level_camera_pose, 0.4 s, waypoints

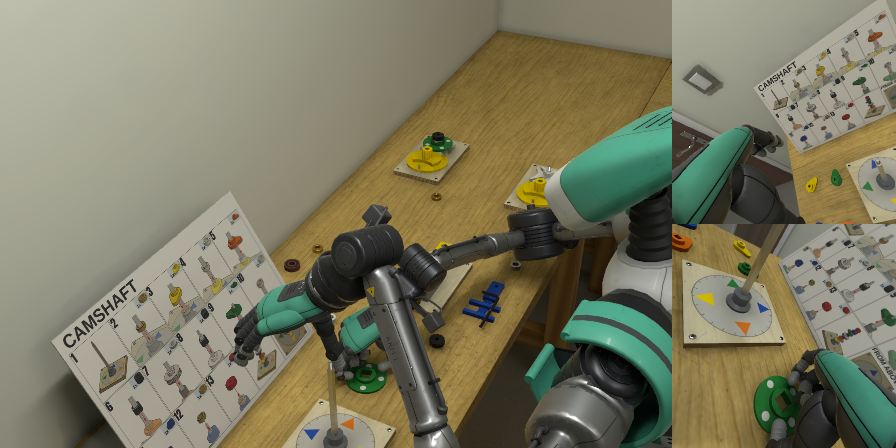R 4 1054 1052, 0 100 0, -96 0 -28, 27, tips 16 18 106, 16 76 108, 6 43 74, -10 40 66, -21 39 59. L -85 756 797, 0 100 0, 95 0 -32, 96, tips 15 12 123, 21 -106 124, 4 -106 125, -13 -107 122, -28 -104 102. Base. Camera 1059, -3 57 82, 100 4 0
R501763513500600500404500472027t500500500i500500500m500500500r500500500l500500500 L479689449500600500595500468096t500500500i500500500m500500500r500500500l500500500 B500500500

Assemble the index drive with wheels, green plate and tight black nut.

R501765513500600500404500472027t500501501r499500500l500500499
